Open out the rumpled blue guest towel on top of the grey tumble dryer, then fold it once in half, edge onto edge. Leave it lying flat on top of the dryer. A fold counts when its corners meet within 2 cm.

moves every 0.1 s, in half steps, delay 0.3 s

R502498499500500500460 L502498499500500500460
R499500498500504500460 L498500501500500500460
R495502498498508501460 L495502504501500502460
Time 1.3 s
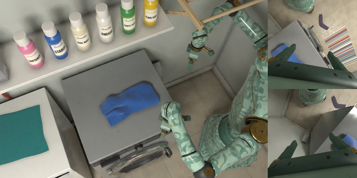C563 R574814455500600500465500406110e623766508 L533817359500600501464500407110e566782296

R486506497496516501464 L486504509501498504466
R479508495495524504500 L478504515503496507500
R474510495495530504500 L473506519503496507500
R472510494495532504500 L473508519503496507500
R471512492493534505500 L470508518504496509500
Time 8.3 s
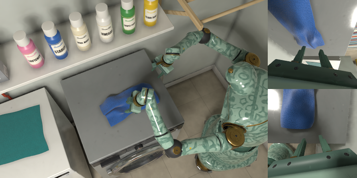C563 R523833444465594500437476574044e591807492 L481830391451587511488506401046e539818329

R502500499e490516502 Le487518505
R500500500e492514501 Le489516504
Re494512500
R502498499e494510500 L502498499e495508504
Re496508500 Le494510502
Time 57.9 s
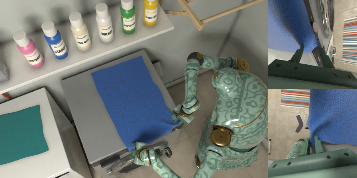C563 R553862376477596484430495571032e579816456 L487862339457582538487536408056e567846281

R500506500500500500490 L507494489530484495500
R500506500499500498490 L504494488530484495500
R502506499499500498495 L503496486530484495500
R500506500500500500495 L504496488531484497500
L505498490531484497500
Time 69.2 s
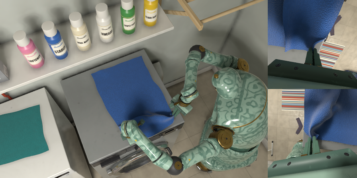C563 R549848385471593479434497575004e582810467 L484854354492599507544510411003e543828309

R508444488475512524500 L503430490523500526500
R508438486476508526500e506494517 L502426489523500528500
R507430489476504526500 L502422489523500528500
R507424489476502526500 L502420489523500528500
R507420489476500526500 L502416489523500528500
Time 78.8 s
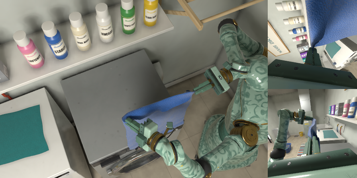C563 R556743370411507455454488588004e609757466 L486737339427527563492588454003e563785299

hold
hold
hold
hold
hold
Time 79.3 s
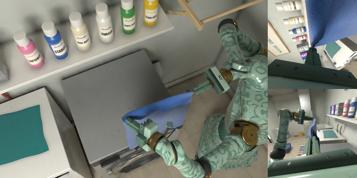C563 R556743370411507455454488588004e609757466 L486737339427527563492588454003e563785299

hold
hold
hold
hold
hold
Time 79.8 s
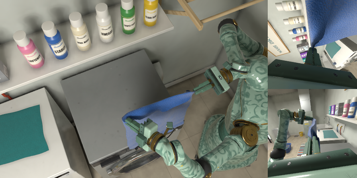C563 R556743370411507455454488588004e609757466 L486737339427527563492588454003e563785299

hold
hold
hold
R507500495497498499500 L499502496
R510502486495496498500 L500502489
R513502473494492496500 L505502479
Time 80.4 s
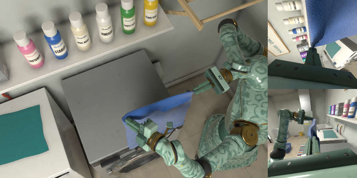C563 R556743370411507455454488588004e609757466 L486737339427527563492588454003e563785299

R519502465492488495500 L506504472
R521502460489486493500 L508506471
R520504462487486494500 L509506473
R516506475492490495500 L504508481
R511508489495494498500 L499510492
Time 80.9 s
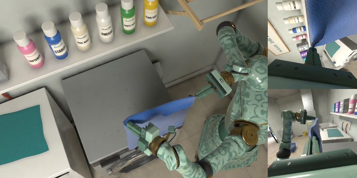C563 R559744362415508447447497585004e606759462 L488737333427526563492588454003e564786296

R503508503500498500500 L495510504
R497508516505502502500 L492510514
R492506531510508505500 L488508524
R488506541515512505500 L483506534
R484506549517516506500 L481506539
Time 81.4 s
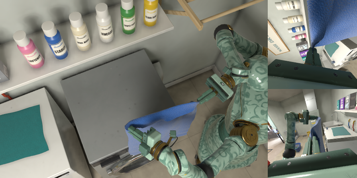C563 R560745360417507445444500583004e604761461 L488739332427527563492588453003e565788295

R483506551519518506500 L480506542
R482504554522520507500 L477508547499496503500
R480506559524522506500 L475508552500496504500e490502514
R477508564526524505500 L471508560498496507500e484504521
R476510567529524504500 L470510563498494507500e482506526
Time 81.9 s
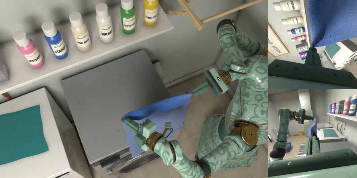C563 R554747373410509458457484589004e609757467 L484740342426526562492588453003e562788299

R475512569529524504500 L468512568498494507500
R475512569529526502500 L468512568498494507500
R475514569530526499500 L468516568498494507500
R475516569528526496500 L469518565498496505500
R475518569530526495500 L467520566497496503500
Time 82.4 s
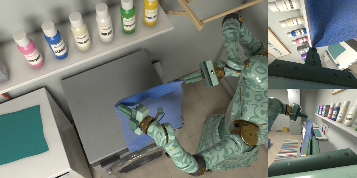C563 R546749390403512481478461589004e615752471 L476742359423523559489587452003e557789306

R478520571530524495500 L467520566496496501500
R478518571528524496500 L470520567497496503500
R476518571528526494500 L470522567497494503500
R475522569529526491500 L467526564
R476526567528526489500 L468526563499496503500
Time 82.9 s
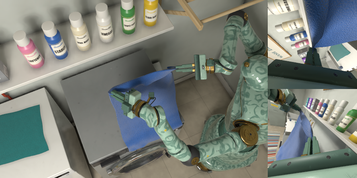C563 R539754408402517506494440579004e619748472 L469747377421522557487585450003e552789317

R478528566527526487500 L470532563
R480534565526524484500 L470536561498496501500
R479536564524524480500 L469540559
R479538564524524480500 L471540558
R480536561523524481500 L472538556
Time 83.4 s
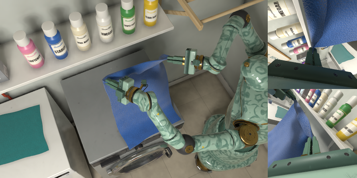C563 R531761425407521531503422563004e620747470 L461754394420522556487585449003e549790330

R483532558521524481500 L475536552
R489526545518518485500 L481528539
R496516529514512491500 L485518523499498503500
R502508516 L493510509
hold
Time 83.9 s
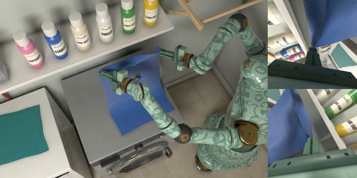C563 R524769439418526551501412547004e617748465 L455763409420522556488585448003e548792342

R506502504501504497500
hold
hold
hold
hold
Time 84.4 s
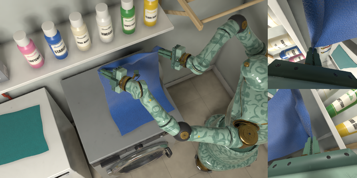C563 R524770441420526554501410544004e617748464 L454764410420521556487585448003e548792343

hold
hold
hold
hold
hold
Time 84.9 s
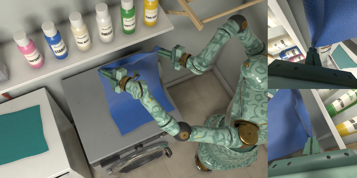C563 R524770441420526554501410544004e617748464 L454764410420521556487585448003e548792343

hold
hold
hold
hold
hold
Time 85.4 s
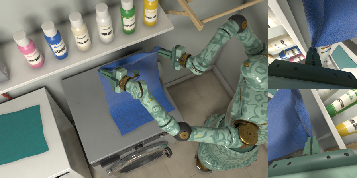C563 R524770440420526554501410544004e617748464 L454764410420521556487585448003e548792343

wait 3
R501506508503502497500 L494508500503496497500
R498514511506500493500 L491518504509494495500
R492526518509498490500 L484532508516492492500
R487536522513498489500 L481544512523490487500
R484542525515498488500 L479550512528488485500e494522507
R484544525514496486500 L477554513528486485500
R485546527512496487500 L480556514526486484500
R487552528508498486500 L480562516520488486500
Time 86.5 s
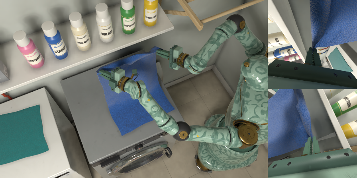C563 R521776444420527553494408538004e614751467 L451771413419521555497592461003e547796345

R489560528499500487500 L481568518512490491500
R492568524491504486500 L483576517502490495500
R494574524486504486500 L487582516497490497500
R498576518482504486500 L490584512494492496500
R508574499482504486500 L500580494489498493500
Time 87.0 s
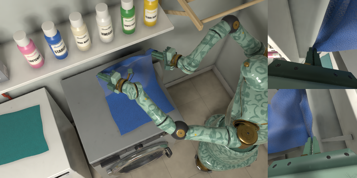C563 R515790450421532552484407533004e609757471 L447787418416520551510597478003e546804349

R519568478482504486500 L510574470484504487500
R532564454480504486500 L519572448480510482500e498518443
R537564441480502486500 L525570437477514479500
R539564438480502486500 L530568433476516477500
R540564436480502486500 L531568430476516475500
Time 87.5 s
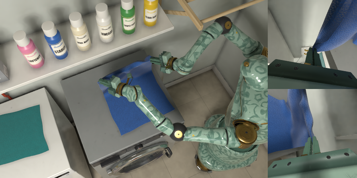C563 R516809448426549546475416548004e604765474 L447807416418530549517594469003e546813343

R540560436481502488500 L531566430476516477500
R538556436483502489500 L530562433479516478500
R537552439488500490500 L529558435481514477500
R536550442491500493500 L530552437485512478500
R534546444492500495500 L529548440488512479500
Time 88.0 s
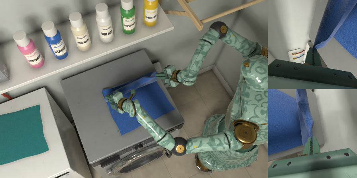C563 R525825431431563536468429563004e600771470 L455825399434555552527581448003e548816328

R534544444494500496500 L529546442488512481500
R533544447496500495500 L526544445489510483500
R529542453497500497500 L524544450492510484500
R526540460 L522544455497510486500
R524538467 L519542461500508489500
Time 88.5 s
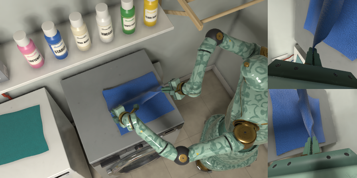C563 R533837416433568530464436568004e596776462 L463837384452571552533569436003e550818318

R522538468 L519542465501506491500
R521536471 L516538468499506492500
R517526478 L512528474500504494500
R513518489 L509518484500502494500
R509510495 L505510492
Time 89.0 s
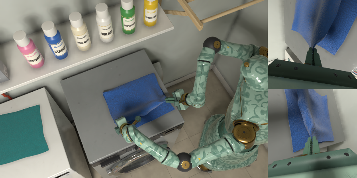C563 R538847405433569529464437569004e593781453 L468848373464575555534565433003e553822312

R506504500
L501502497498500501500
hold
hold
hold
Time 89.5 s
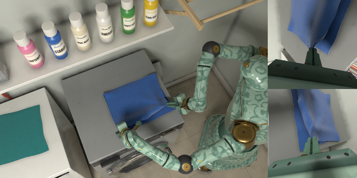C563 R540850402433569528464437569004e593783451 L470851370467576556535565432003e554823311

R506502500 L503504497
R509504496 L506506493
R513508489 L508510488
R515512484 L511512483
R514514482 L513514482
R513516484 L513516482
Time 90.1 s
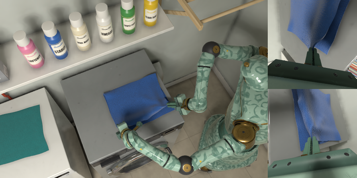C563 R541851401433569528464437569004e593783450 L471852369467576556535565432003e554824310

R513518489 L510520488
R510518492 L507520491
R509518495 L506518493
R507516495 L506516493
R506512498 L504512494
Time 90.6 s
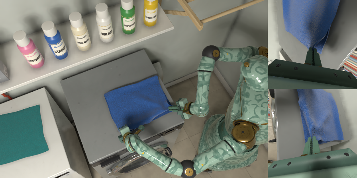C563 R543855397433569529464437569004e592785445 L473856366467576556535565432003e557826305

R506510500 L502510495
hold
hold
hold
R504502500501502497514 L502502499499500498515
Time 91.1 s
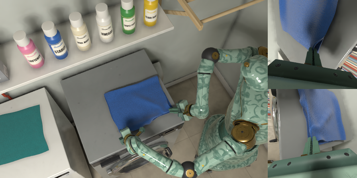C563 R543858396433569529464437569004e592787444 L474859365467576556535565432003e558827304

hold
hold
hold
hold
hold
hold
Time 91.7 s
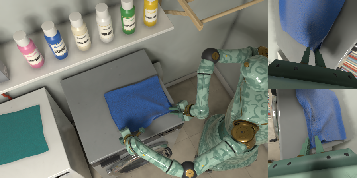C563 R544858396434569529464437569018e592787443 L474859364467577556535564432018e558827304

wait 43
R502498499 L502498499
R503498497 L503498497
R504498494e498508505 L504498494
R505496492e495518504 L505498492
R508496488e493526505 L508496486
R509492484e494528500 L511490483
R510486481e494526502 L512484481
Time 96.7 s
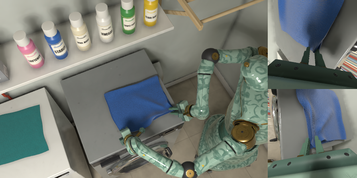C563 R544858395434569529464437569018e592789444 L474859364467577555535564432017e558827303

R511476483e497516503 L512476481
R515464488 L511464479
R519448493 L511446479
R525434497e516436498 L513430478
R528424500e522422500 L514422475
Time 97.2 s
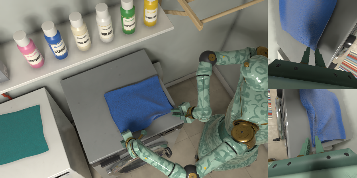C563 R547854391435570529464437569018e591793444 L477855359467577555535564432018e561824299

R529420504 L514418475
R530418506500500500500 L512418476
R524432506 L510432481
R517452504 L508452486500500500500
R511474500 L503474492
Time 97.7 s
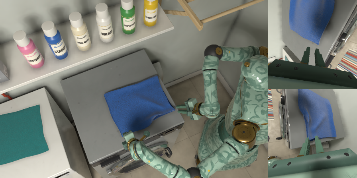C563 R554835391434569529464437569018e596776445 L480836352467577555535564432018e562816295

L501488497
hold
hold
hold
R489506500496500500500 L501504502495500498482
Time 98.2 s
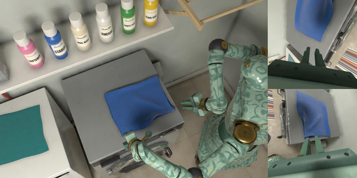C563 R557826391434569529464437569018e598772446 L481827350467577555535564432018e562813295

R473514497489500498500 L498514507490500495500
R452524497478498493500 L496526517482500492500
R433534493471498492500 L497534520474500488500
R424540492467498491500 L496538523469498486500
R422540491465496492500 L495540521466498485500
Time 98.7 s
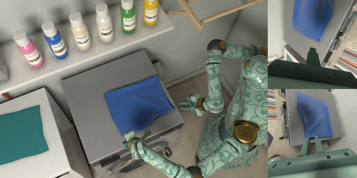C563 R551829390436573523462444573018e595777449 L481830351470582549537558427000e559813298

R419540490465496492500 L495538521466500485500
R419542490465498492500 L496538523469500486500
R425542488469498492500 L497540520472500487500
R433544487472496494500 L497542516474500488500
R439546485477498496500 L497544514479498491500
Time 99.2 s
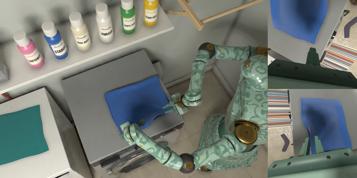C563 R530840388443582497456473586018e589797456 L479841357483596523544529415000e551810314

R444544483480498497500 L497546514483498494500
R454542485484498497500 L498544511487500494500
R467536491487498499500 L499540509490500495500
R485528495 L500534506492500497500
R502520499496500501500 L501528502
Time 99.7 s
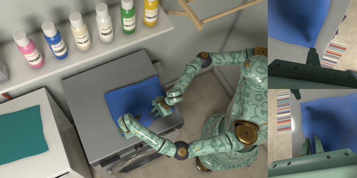C563 R514853384449584480454493588018e589811451 L478853361491600505546508412000e547811327

R517514504500500500500 L501520502
R528510511501500497500 L500514500
R543504518502500495500e499508541 L502508499
R554502524503500492500
R559500525505500492500
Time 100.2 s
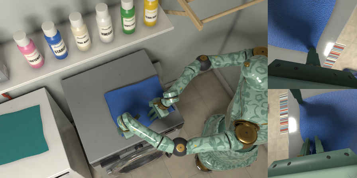C563 R514858385450583477453497588018e589816453 L478861362493600501546504411000e547814331

R561500526505500490500 L500498500
R563500525505500490500
R563500525505500490500
R561500524503500490500
R553500521503500492500
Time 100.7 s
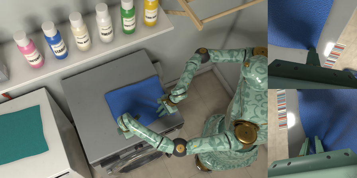C563 R530859392456587480453496588018e590815466 L478861362493600502546505411000e547815330

R545502517
R537502512 L502500499
R531502508501500497500
R521502505
R513504501
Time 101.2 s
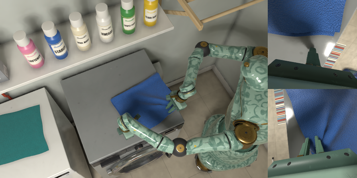C563 R543859397460590482453497588018e591814475 L478862362493600502546505411000e547815330

R509504501
R506500500 L500496500
R504496500 L502490499
R506482498 L502476499
R507466497 L501464497501500502500
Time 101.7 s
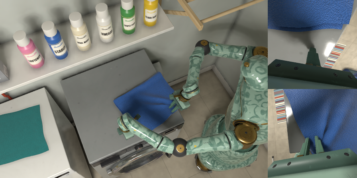C563 R546860398460590483453496588018e592813476 L478861362493600502546505411000e547815330

R512448498 L500448489504500505500e502472478
R516436496 L500434478507500508500
R521426494 L502424465511498513500
R525420493 L501418457515498516500
R527418492 L500418455517498517500
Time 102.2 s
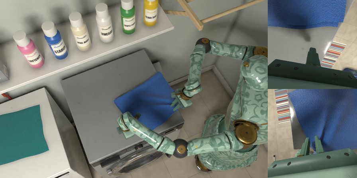C563 R548849397460590482453497588018e591807476 L478850360489599504546509412000e548809325

R525424493 L500422460515498518500
R518444495 L501442470511500513500
R512462498 L501462480507500508500
R506482498 L501482491
hold
